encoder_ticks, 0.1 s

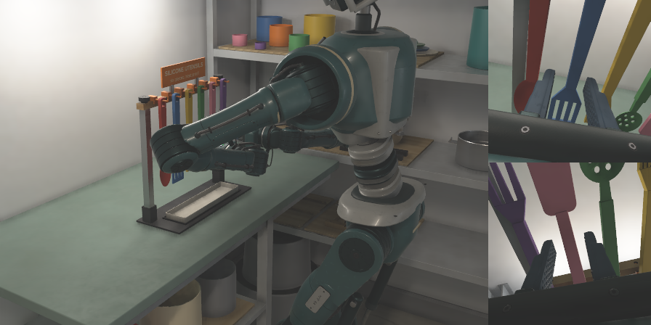R joints 27 25 -76 121 -55 -77 -102, 444 -31 215, 100 9 -1, -9 100 -1, 36. L joints 63 44 -116 130 -43 -98 -72, 438 151 215, 100 0 1, 0 -100 0, 36. Torso joints 438. Base. Camera -474 1316 694, 50 -80 -33, -84 -53 0
2352,2333,1183,3419,1426,1171,893,36,2770,2550,728,3528,1556,933,1229,36,438,0,0,2048

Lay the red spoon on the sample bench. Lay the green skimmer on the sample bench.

2352,2331,1182,3419,1425,1170,892,36,2770,2552,727,3529,1554,934,1231,36,438,-3,12,2048
